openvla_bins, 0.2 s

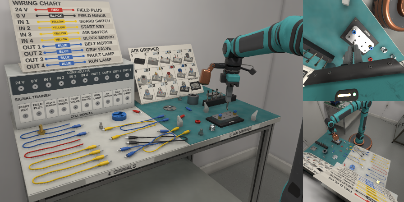R 343 -10 1157, -2 94 35, -7 35 -93, 6. Base. Camera 485, 2 -94 -35

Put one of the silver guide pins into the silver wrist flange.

128 131 128 128 128 128 0 128 128 128
